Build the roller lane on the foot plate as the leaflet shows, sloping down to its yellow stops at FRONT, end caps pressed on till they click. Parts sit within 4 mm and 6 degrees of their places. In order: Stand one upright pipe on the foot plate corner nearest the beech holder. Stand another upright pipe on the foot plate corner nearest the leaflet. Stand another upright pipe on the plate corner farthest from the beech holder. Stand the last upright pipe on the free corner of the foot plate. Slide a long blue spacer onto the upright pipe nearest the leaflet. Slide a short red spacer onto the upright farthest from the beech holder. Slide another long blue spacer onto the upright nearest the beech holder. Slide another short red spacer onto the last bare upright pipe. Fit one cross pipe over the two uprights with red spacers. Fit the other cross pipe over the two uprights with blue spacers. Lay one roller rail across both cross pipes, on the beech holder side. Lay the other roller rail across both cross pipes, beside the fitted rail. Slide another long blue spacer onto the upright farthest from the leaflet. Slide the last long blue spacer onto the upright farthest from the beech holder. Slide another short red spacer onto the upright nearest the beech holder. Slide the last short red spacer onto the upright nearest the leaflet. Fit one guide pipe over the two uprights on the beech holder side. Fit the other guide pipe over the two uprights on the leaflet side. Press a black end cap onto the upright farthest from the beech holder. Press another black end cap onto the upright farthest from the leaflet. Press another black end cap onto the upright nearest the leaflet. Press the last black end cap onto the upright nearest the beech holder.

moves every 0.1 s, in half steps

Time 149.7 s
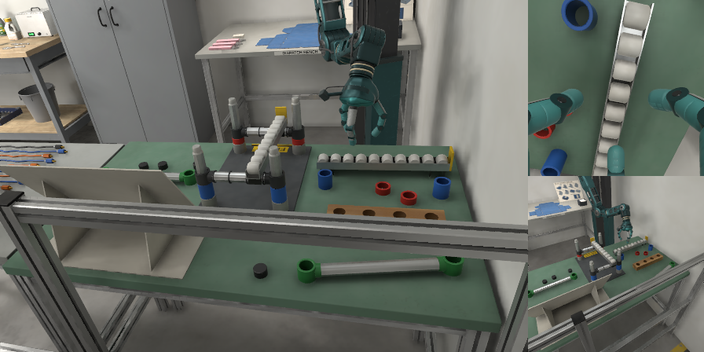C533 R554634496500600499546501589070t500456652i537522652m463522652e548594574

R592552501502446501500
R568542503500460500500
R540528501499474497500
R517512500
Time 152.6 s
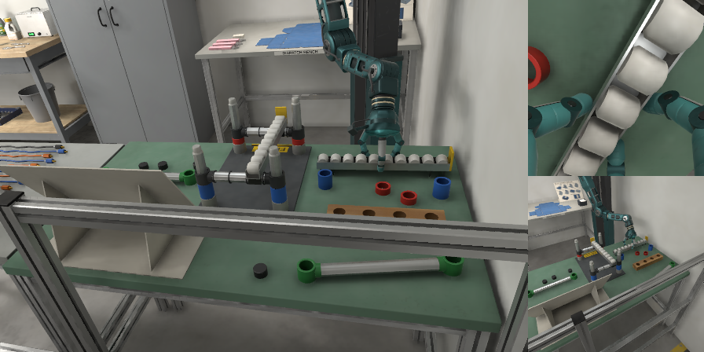C533 R567657496500600500521500598051t500466653i531518652m472516653e551595577

Rm505497500
Rm505497500
Rm506497499
Rt500502499m502499499
Rt500509498i491495498m510494496
Rt500516495i483490494m517490492
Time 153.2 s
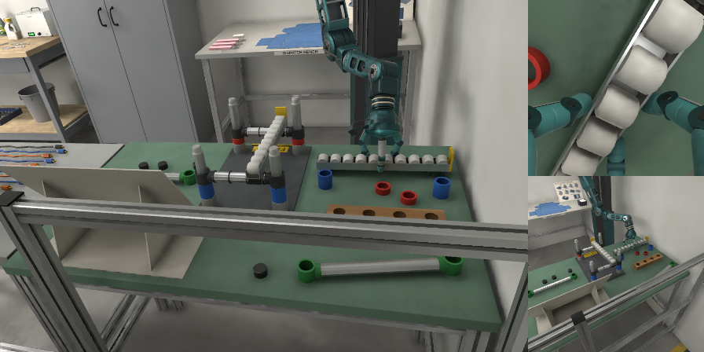C533 R567657496500600500521500598046t500466653i527516652m475514653e551595577

Rt500520493i478487491m523487488
Ri484491493
Ri489493495m517489491
Ri492495497m514491493
Ri493495497m513490494
R500496500i493494497m513490494
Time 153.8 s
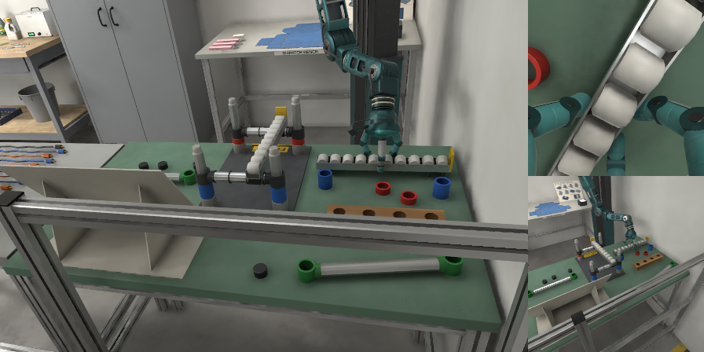C533 R567657496500600500521500598037t500465653i520512649m481511650e551595577

R500478500i493493496m512489493
R499454497498502499500i493493496m512489493
R490434490494512491500i494493497m511488493
R477426487491528482500i494492497m511488493
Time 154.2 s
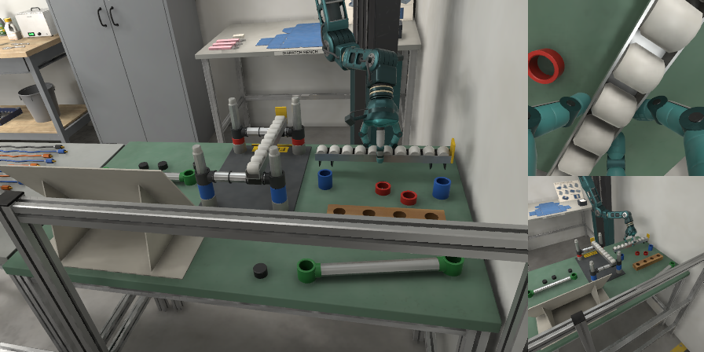C533 R566649495502600498525501597037t500465653i520512649m481511651e551595577

R461428493496546471500i495492497m511487493
R447436502503560463500i495491496m510487493
R442442506508568460500i495491496m510486493
R447448507511570459500i495490496m510486493
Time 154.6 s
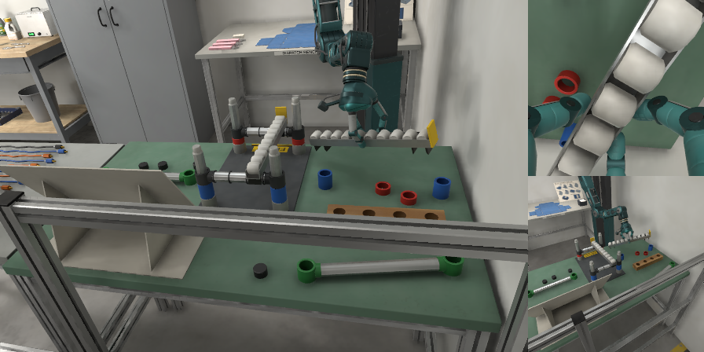C533 R556634495529595492565487575037t500465653i520512649m481511651e545595576

R453450501513570460500i496490497m509486493
R453450497512570462500t500522492i497490497m509485493
R454450490512568462500i497490497m508485493
R453452484512568462500i497490497m508485493
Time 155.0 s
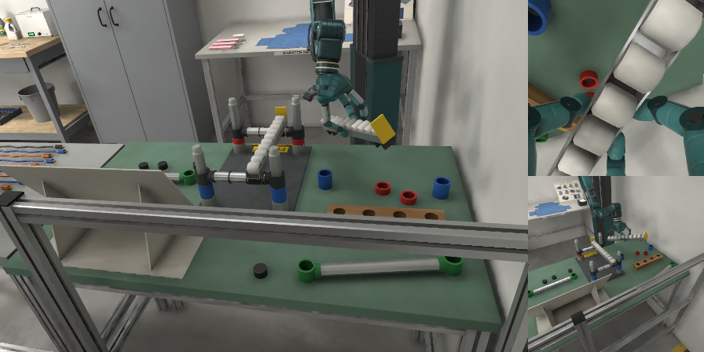C533 R546623493548585480585459533037t500465653i520512649m481511651e539594572

R451452476511568464500i498490497m508485494
R451452469509568465500i498490497m507485494
R450450453501566467500i498490498m507485494
R447448439494564469500i499490498m507484494
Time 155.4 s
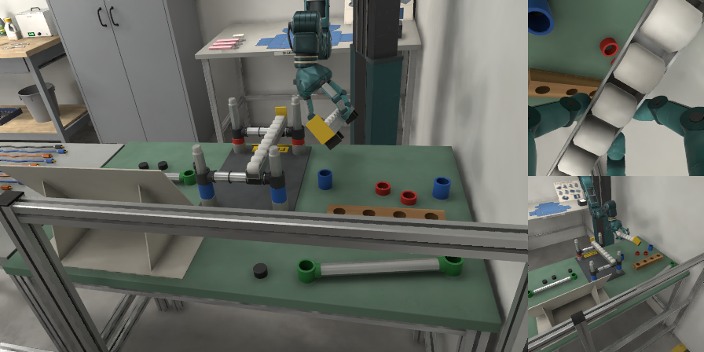C533 R537614486554574460579439494037t500465653i520512649m481511651e532590566

R440446432492566470500i499489498m507485494
R434444427491568467500i499489497m507485494
R431446431495570465500i499489498m506485495
R432452436499572463500i500488498m506485495
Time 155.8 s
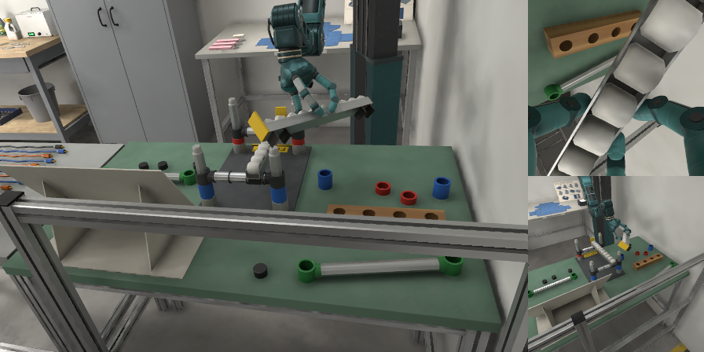C533 R522601468541558430546421461037t500465653i521512649m481511651e525584559

R432460443503572461500i500488498m506485495
R434468452504570459500i500488498m506485495
R434476462508570460500i500488498m506485495
R436484470513568460500i500488498m506485495
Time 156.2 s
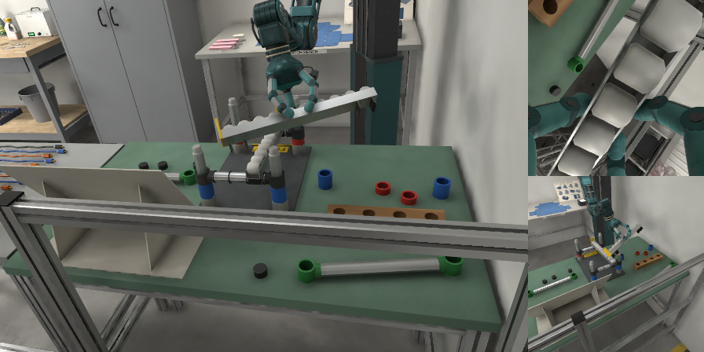C533 R507595458517554417496417445037t500465653i521512650m481511651e519577553

R439492480517568461500i500488498m507485495
R442500489520566460500t500522491i500488497m507485494
R443508497521566459500i500488497m507485494
R445514506523568460500i500488498m507485494
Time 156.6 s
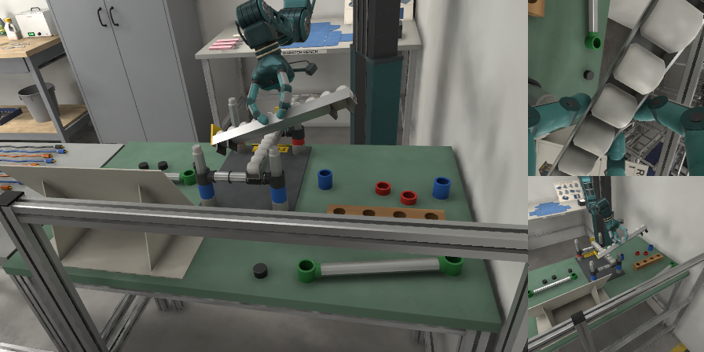C533 R494597456494565424446434448037t500465652i521512649m481511651e514569548

R449522518527566461500i501488498m507485494
R451528532529564462500i501489499m507485495
R450538551533562462500i501488498m507485494
R449546570535562463500i501488498m507485494
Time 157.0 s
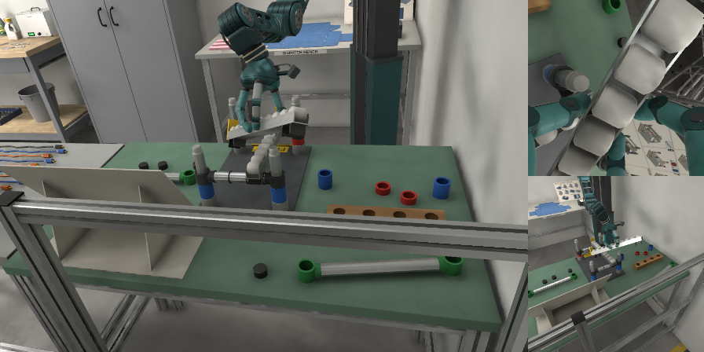C533 R483605464484583447411464471037t500465652i521512649m481511651e508563547

R447550587536558466500i500488498m507485494
R446556599533552470500i500488498m507485494
R445556603531546473500i501488498m507485494
R450554604529542476500i501488498m507485494
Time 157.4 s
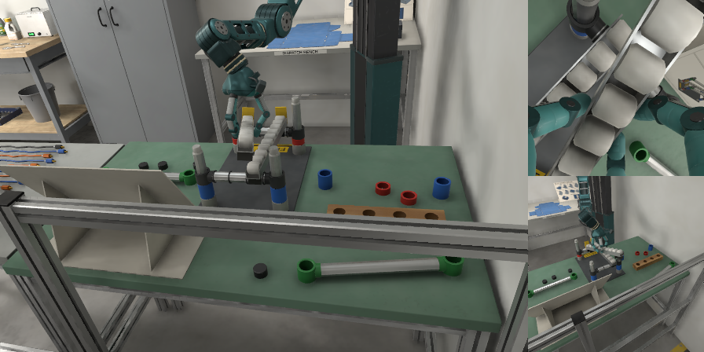C533 R472617485488596474401488501037t500465652i521512649m481511651e500565553

R455550603525538478500i501489498m507485494
R461546595523532482500t500523491i501489498m507485494
R470536574516524487500i501489498m507485494
R481522552511516491500i501488498m507485494
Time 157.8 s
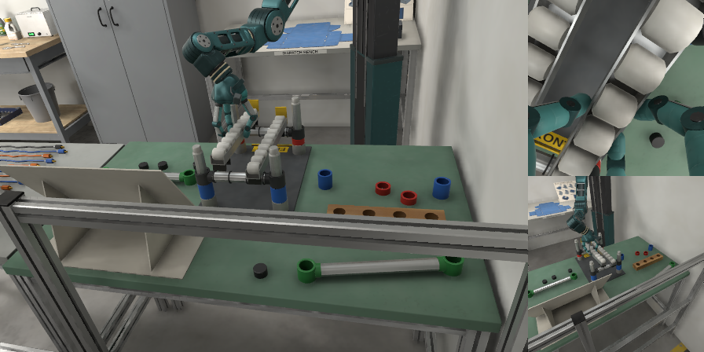C533 R464626504496599490402499521037t500465652i521512649m481511651e495569561

R492512529506508495500i501488498m507485494
R498502510i501488498m507485494
Ri501488498m507485494
Ri501488498m507485494
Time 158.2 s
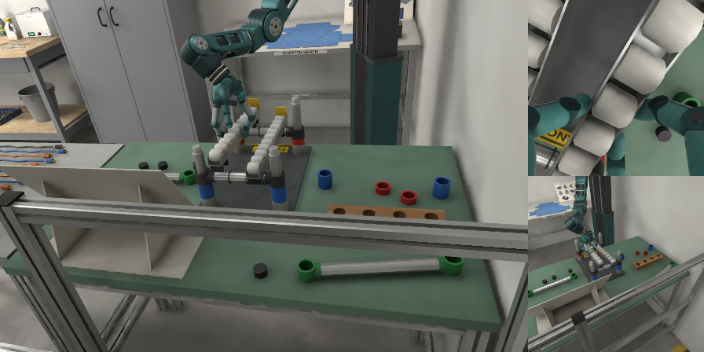C533 R464627506498600492403500523037t500465652i521512649m481511651e494570563

Ri501489498m507485494
Ri501489498m507485494
R500506500499500497500i501489498m507485494
R500518500500498493500i501489498m507485494
R501526503i501489498m507485494
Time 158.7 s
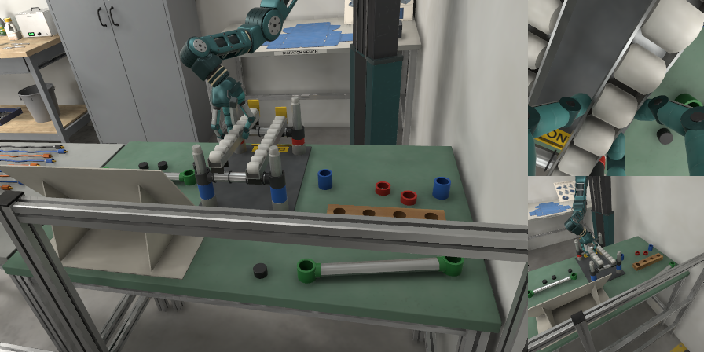C533 R464629506499600492403501523037t500465652i521512649m481511651e493568562

R499524502499498497500i501489498m507485494
R501522503i501489498m507485494
R500520500i501489498m507485494
R502516501i501489499m507485494
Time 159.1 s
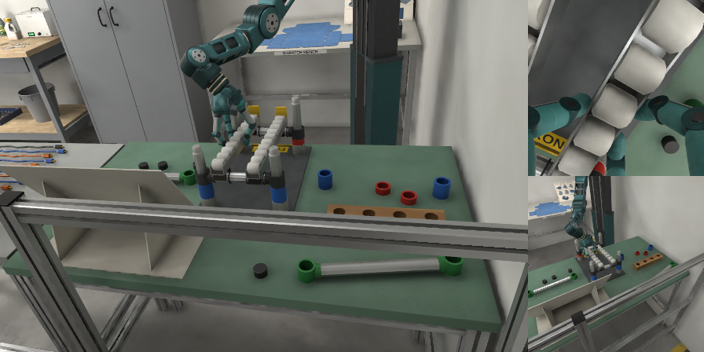C533 R464634506502600492403503522037t500465652i521512649m481511651e491566561

R500506500i501489499m507485494
R500500500i501489498m507485494
Ri500488498m507485494
Ri500488498m507485494
Ri501489498m507485494
Ri501489498m507485494
Ri501489498m507485494
Ri501489499m507485495
Ri501489499m507485495
R500502500t500516494i500493499m506491496
Rt500505499i500498500m502497499
Rt500499500i501500500m499500500
Rt500499500i501501500m499501500
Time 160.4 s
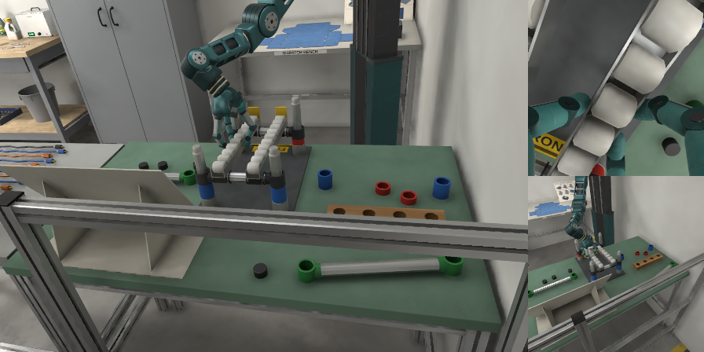C533 R464636506501600492403503522040t500463653i521512649m480512651e491566561

Rt500499500i502501500m498501500
Rt500499500i503502500m497501500
Rt500495500i509505501m491505501
Rt500491500i514508502m483510501
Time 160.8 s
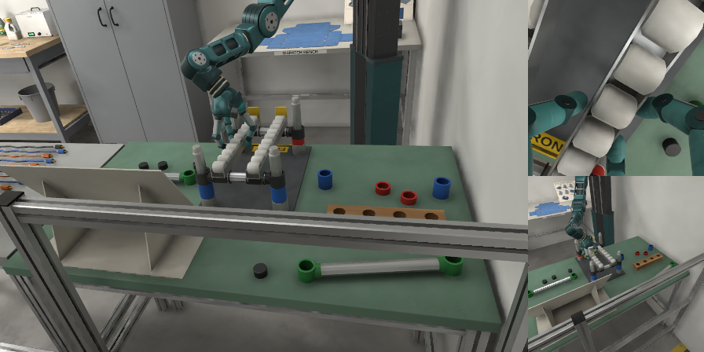C533 R464636506502600492403503522046t500461653i525514650m477513651e491566561

Rt500493500i512507502m484509501
Rt500498500m491505501
R500492500t500503500i503502501
R500470500
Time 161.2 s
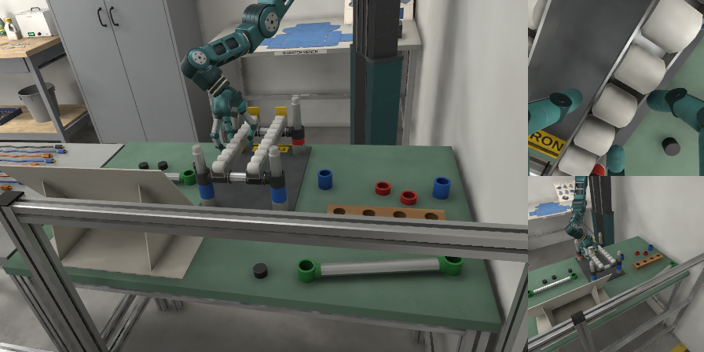C533 R464635506501600492403503522069t500456653i536521652m463521652e491566561

R499450497499500502500
R492446487493498507500
R488452475485492514500t500503500i498499500m503498500
R488460450473480528500t500505500i496498500m504497500
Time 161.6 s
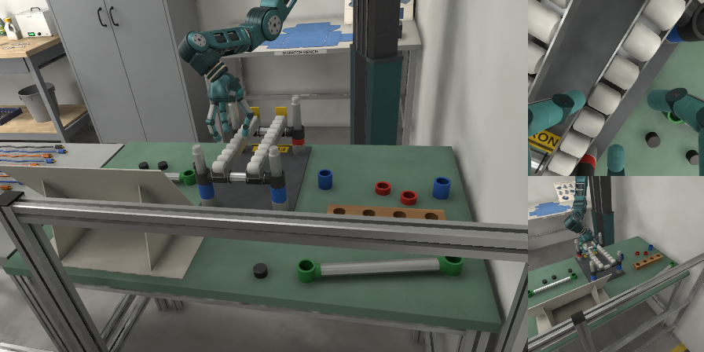C533 R462624502494598484402497518066t500459653i536521652m464521653e493569562

R493466432464468538500t500505500
R506470429460458543500t500505500i496498500m504497500
R518470432462450544500t500501500i499500500m501499500
R529474440466444545500t500506499i493496499m508496498
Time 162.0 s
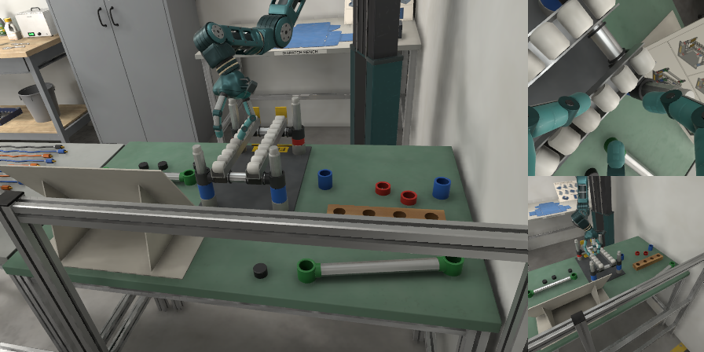C533 R463618488477587456404472495057t500464653i533519652m468518652e500575562

R536476447472440544500t500501500i498499500m501499500
R548480455477438540500t500505499i495497499m506497499
R555482463481434538500t500499501i501501501m498501501
R559484471485432539500
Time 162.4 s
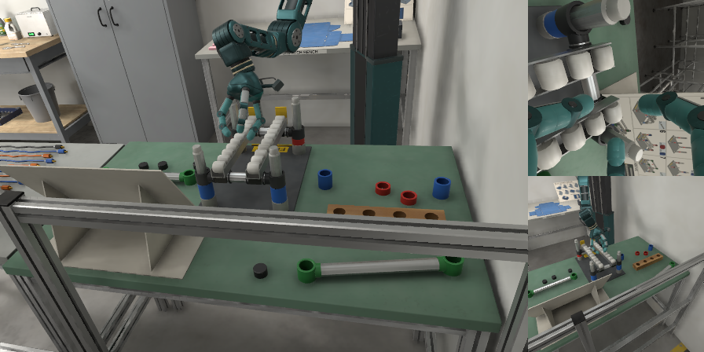C533 R472613477480570431427442463049t500467652i529517652m472516652e507580563

R562488477488432538500
R566490482489432536500t500499500
R567494488491432535500
R566496492492430536500
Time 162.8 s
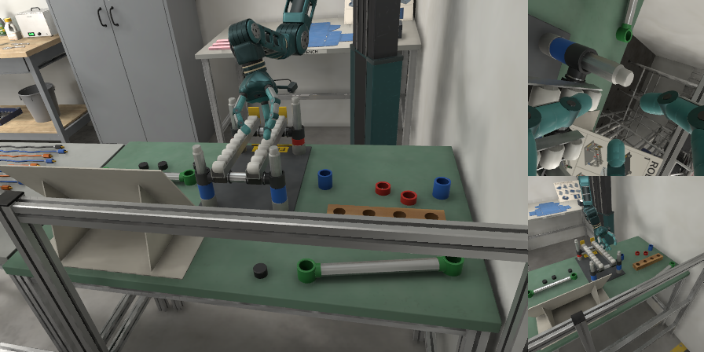C533 R488610473503560420477422441053t500465653i530518653m470517653e513583563

R567502498495430535500
R567508505497430532500
R567512512500428532500
R566516521503428531500
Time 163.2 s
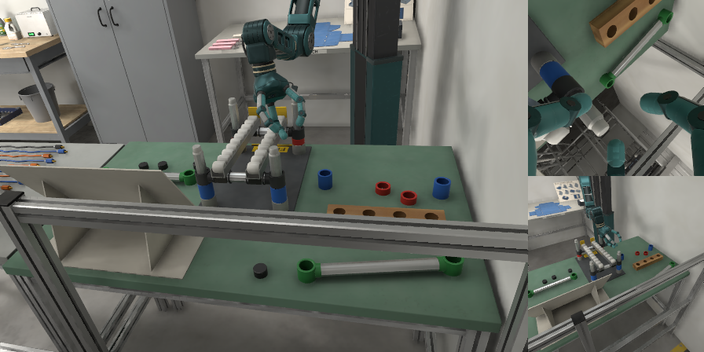C533 R501612474526561426521421442053t500465653i530518653m470517653e517584563

R563520529504428529500
R558524535507428529500
R554528542509428528500
R548528543512432525500
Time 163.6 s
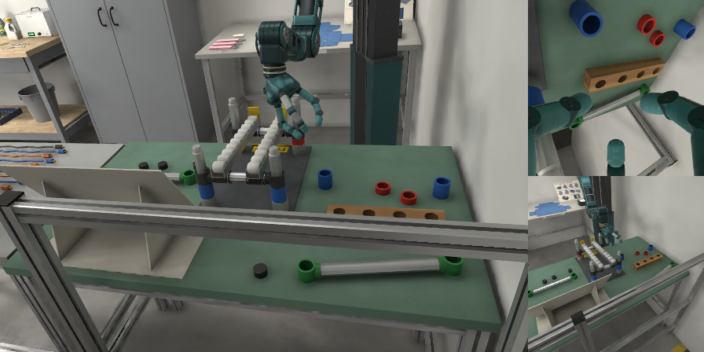C533 R516618484547574452567435466053t500465653i530518653m470517653e522586563

R539526539510438524500
R528526527505440525500
R521524515498440528500
R515526506494436533500
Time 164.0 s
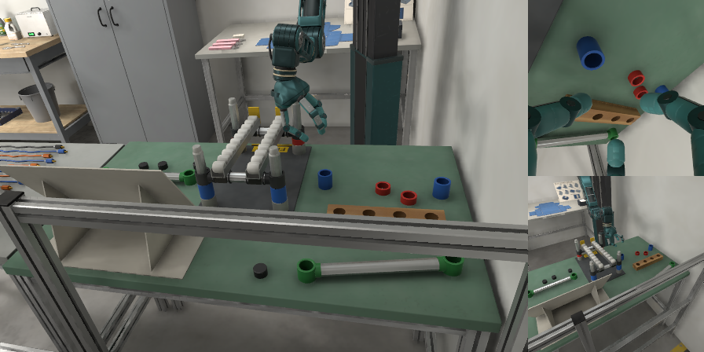C533 R521623489549583473585448494053t500465653i530518653m470517653e526587564

R513528499494434537500
R510530492495432538500
R508532488494434540500
R507532483493434541500
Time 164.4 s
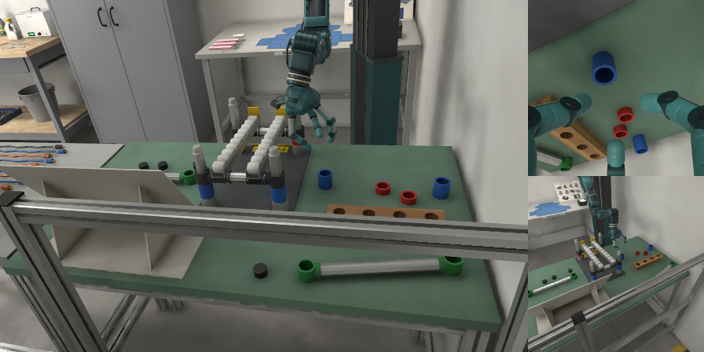C533 R523630488533594490588473540053t500465653i530518653m470517653e531588564

R509532480493436541500
R512532479497440539500
R515536481499446536500
R514536490502460526500
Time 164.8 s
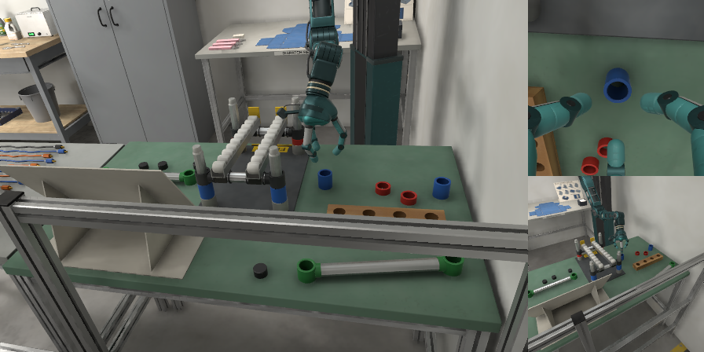C533 R525638484505600498562498578053t500465653i530518653m470517653e537589564

R510534500503474517500
R504520501503488507500
R502506501
R499498502500500500500
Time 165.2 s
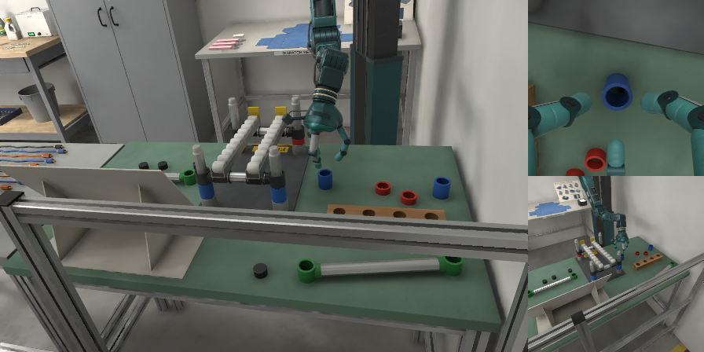C533 R526641484500600500556500583053t500465653i530518653m470517653e539589564

hold
R500506500
R501532503
R501558503
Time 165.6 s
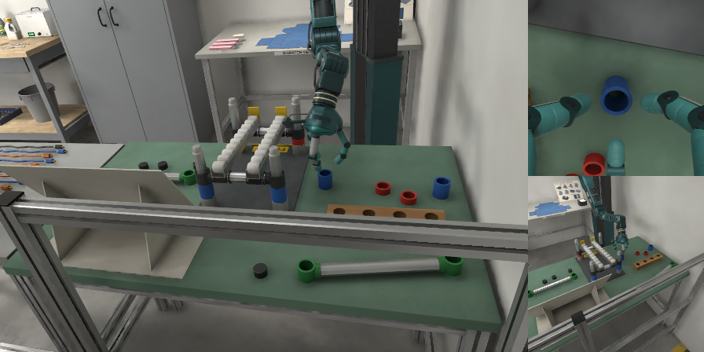C533 R526644484500600500556500583053t500465653i530518653m470517653e539589565

R501566503
R500556500t500504500i497498500m503498500
R500536500t500506500i495497500m504497500
R500516500
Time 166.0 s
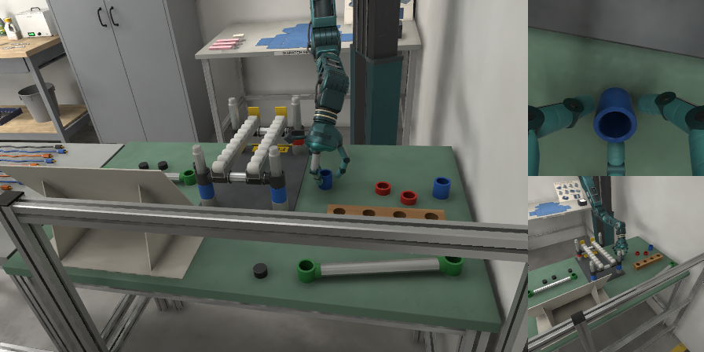C533 R526656484500600500556500583046t500469653i527516653m472516653e539589564

Rt500506500i495497500m504497500
Rt500506500i495497500m504497500
Rt500506500i495497500m504497500
Rt500506500i495497500m504497500
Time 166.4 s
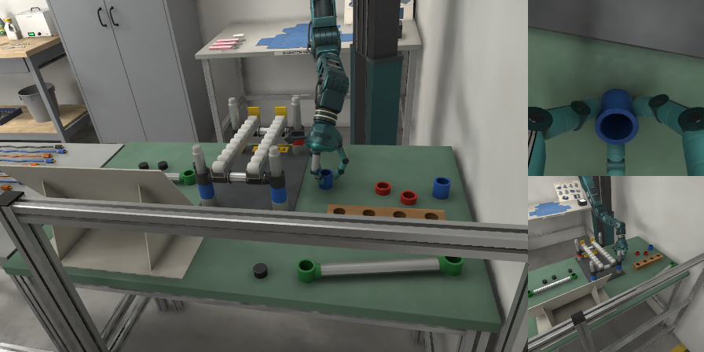C533 R526656484500600500556500583036t500475653i523513653m476514653e539589564

Rt500502499i498499499m502499499
Rt500507497i491495496m508495496
Rt500511495i485492493m515492493
Rt500514494i483490491m517490492
hold
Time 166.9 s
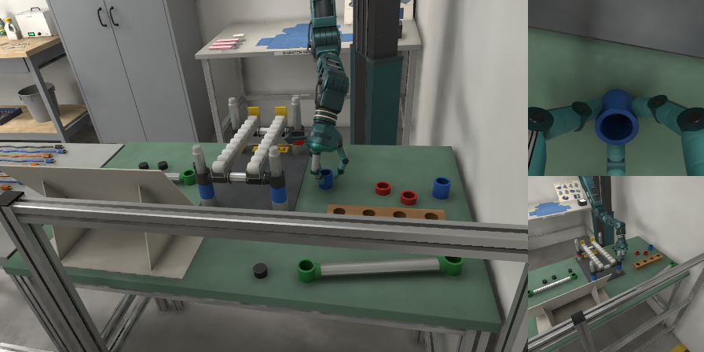C533 R526656484500600500556500583033t500476652i522513652m477513652e539589564

hold
R499474502
R498444503499500502500
R493416517499504502500
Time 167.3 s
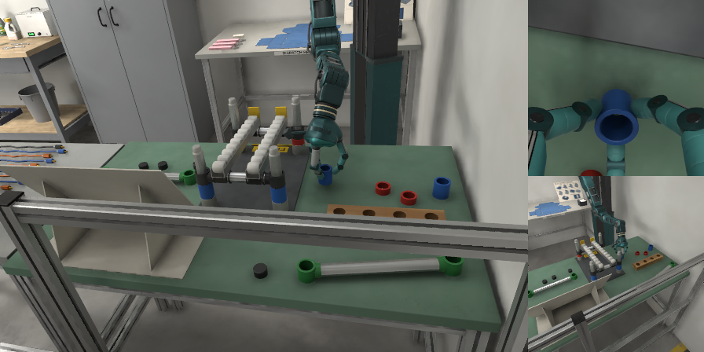C533 R525651485500600499556501583033t500476652i522512652m477513652e539590566

R487402533500508500500
R480394550501512498500
R476392559503514499500
R475398568503516499500
